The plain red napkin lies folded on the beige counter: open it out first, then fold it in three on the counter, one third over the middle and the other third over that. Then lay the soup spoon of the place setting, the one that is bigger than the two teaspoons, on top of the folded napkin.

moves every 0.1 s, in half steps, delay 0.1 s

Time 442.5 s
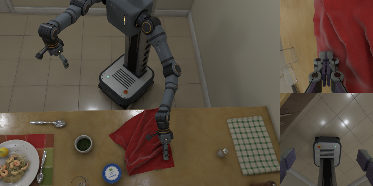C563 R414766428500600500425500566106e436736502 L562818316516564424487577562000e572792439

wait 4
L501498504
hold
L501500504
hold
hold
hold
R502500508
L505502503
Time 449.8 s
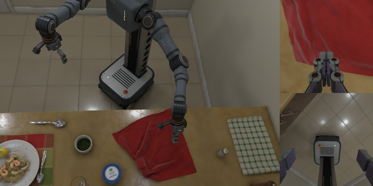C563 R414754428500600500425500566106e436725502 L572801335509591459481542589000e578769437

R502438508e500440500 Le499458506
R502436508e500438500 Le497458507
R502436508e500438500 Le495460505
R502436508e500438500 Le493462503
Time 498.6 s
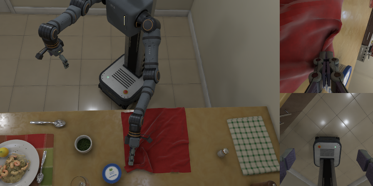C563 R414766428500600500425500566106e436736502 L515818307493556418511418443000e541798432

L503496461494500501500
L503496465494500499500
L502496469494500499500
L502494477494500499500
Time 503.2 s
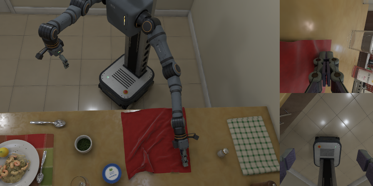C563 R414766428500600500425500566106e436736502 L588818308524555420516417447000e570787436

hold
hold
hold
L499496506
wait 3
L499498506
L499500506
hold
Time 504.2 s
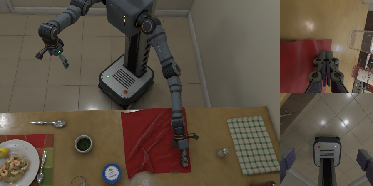C563 R414766428500600500425500566106e436736502 L588818308524555420516417447000e570788436

L499500504
hold
hold
hold
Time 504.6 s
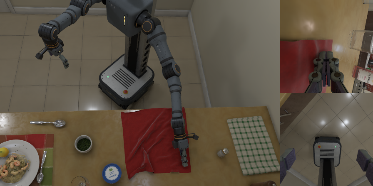C563 R414766428500600500425500566106e436736502 L588819308524555420516416447000e570788436

L499498506
L499500506
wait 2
L505500503
R502500508 L509500502
L517500503
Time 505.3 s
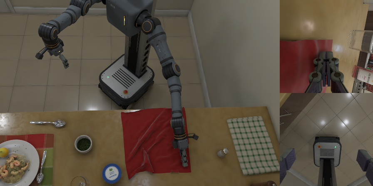C563 R414766428500600500425500566106e436736502 L588819308524555420516416448000e570788436

L523500502
L531500500
L535500499
L538500499
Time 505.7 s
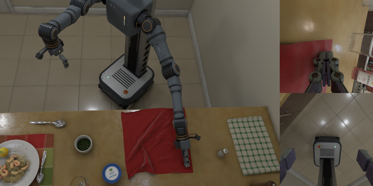C563 R414766428500600500425500566106e436736502 L591819308524555420516416448000e569787435

L539502501
L537502501
L531502502
L525502501
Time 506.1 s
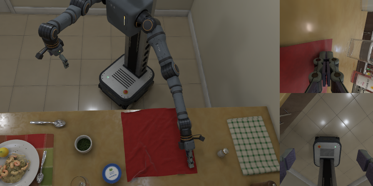C563 R414766428500600500425500566106e436736502 L597819307523555420516416448000e567784433

L519502502
hold
hold
hold
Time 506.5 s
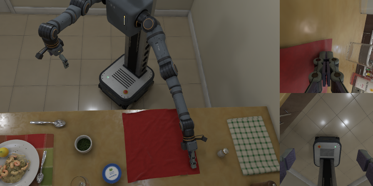C563 R414766428500600500425500566106e436736502 L599819306523555420516416448000e564780430

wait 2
R501498506 L502500508
R501488506e500490500 L502490508e498492500
R501476506e500478500 L502478508e498478500
R502458508e500460500 L501460506e498460498
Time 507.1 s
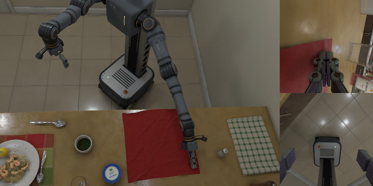C563 R414766428500600500425500566106e436736502 L600819306524555420516416448000e564779430

R502444508e500450500 L499438506e500450500
R500430510e500440502 L498422509e502444502
R500424510e500436500 L498418509e504440501
R502428508e500434500 L500424508e500436500
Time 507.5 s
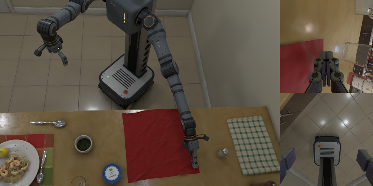C563 R414758428500600500425500566106e436729502 L600812306524555420516416447000e565773430

R501430506e500434500 L500428508e498434498
R501436506e502436500 L500432508e496434499
R501434506e500436500 L497428507e498434498
R502434508e500436500 L498430509e495434497
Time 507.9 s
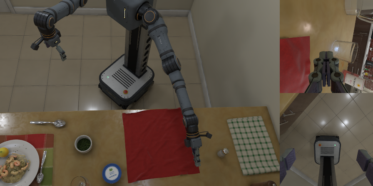C563 R414747428500600500425500566106e436719502 L600801306524555420516416447000e565763431

R502432508e500436500 L498428509e495432497
R502432508e500436500 L500430508e495432497
R502434508e500436500 L500430508e495432497
R502436508e500436500 L500432508e495432497
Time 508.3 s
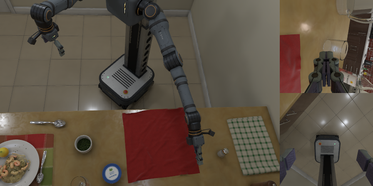C563 R414737428500600500425500566106e436709502 L600791306524555420516417447000e565753431

R502436508e500436500 L498432509e495432497
R500438508e500438500 L498434509e493432497
R500444508e500440498 L498440509e489430494
R500456508e500452498 L498452509e489440494
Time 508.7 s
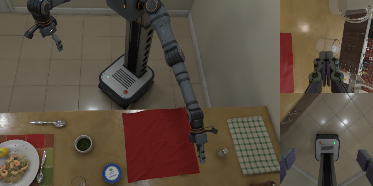C563 R414728428500600500425500566106e436699502 L600782306524555420516417447000e565743431

R502472508 L498468509
hold
hold
hold
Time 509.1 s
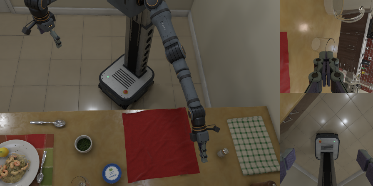C563 R414722428500600500425500566106e436693502 L600776306524555420516417447000e564736430

hold
hold
hold
L494494509502504498540
L486496511503508495540
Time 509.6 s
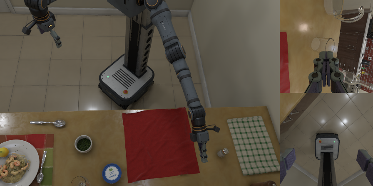C563 R414722428500600500425500566106e436693502 L600776306524555420516417447000e565736430

L474498513508514490540
L463498517512520488533
L451500520515526483500
L441502524519532480500
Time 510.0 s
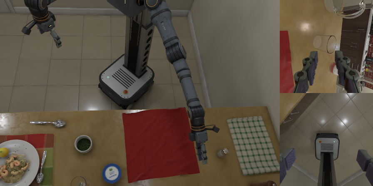C563 R414722428500600500425500566106e436693502 L597776306522557421510418444040e566738432

L436504525520536478500
L434506527522536477500
L436506527522536477500
L436506529522536477500
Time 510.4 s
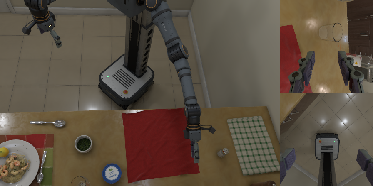C563 R414722428500600500425500566106e436693502 L588777309515562423491424436044e569741434

L436506529522538479500
L437506531522538479500
L437506533522538479500
L437508535522536477500
